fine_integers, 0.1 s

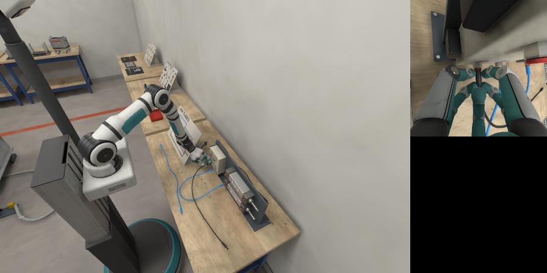R 613 88 76, 48 -48 -74, -76 -64 -8, 22, tips 0 -24 147, 21 -7 146, 4 12 142, 12 -17 93, -11 1 142. Base. Camera 224 -696 1090, 33 68 -65, 90 -43 1
61268,8836,7598,24516,-11816,10015,2210,0,-2355,14662,2132,-719,14614,414,1196,14169,1238,-1688,9293,-1059,80,14182,0,0,0

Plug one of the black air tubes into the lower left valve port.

62130,8901,7841,24540,-11810,10128,732,0,-2347,14664,2142,-727,14611,-353,-432,13024,1209,-1664,9295,637,219,13046,21,3,-1
